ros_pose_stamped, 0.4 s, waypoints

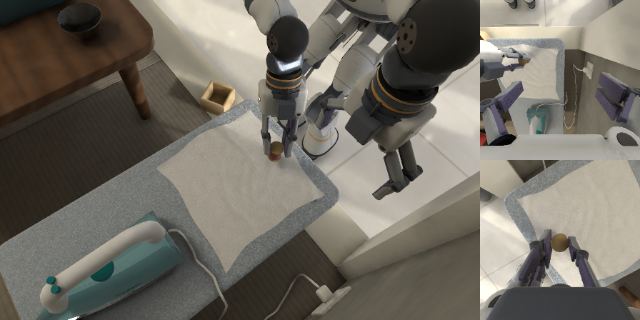R 438 207 266, 18 29 -94, 86 -51 0, 29. L 442 349 444, 0 0 -100, 0 100 0, 120. Camera 725 422 879, -30 -34 -89, -80 60 4
right_pose: {position: {x: 0.4376, y: 0.2071, z: 0.2658}, orientation: {x: -0.856, y: -0.487, z: -0.152, w: 0.085}}
right_gripper: {position: 0.0292}
left_pose: {position: {x: 0.4416, y: 0.3494, z: 0.4443}, orientation: {x: 0.000, y: 1.000, z: -0.001, w: 0.000}}
left_gripper: {position: 0.1200}

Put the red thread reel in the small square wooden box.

right_pose: {position: {x: 0.4084, y: 0.0482, z: 0.2820}, orientation: {x: -0.908, y: -0.381, z: -0.161, w: 0.068}}
right_gripper: {position: 0.0196}
left_pose: {position: {x: 0.4415, y: 0.3492, z: 0.4445}, orientation: {x: 0.000, y: 1.000, z: 0.000, w: 0.000}}
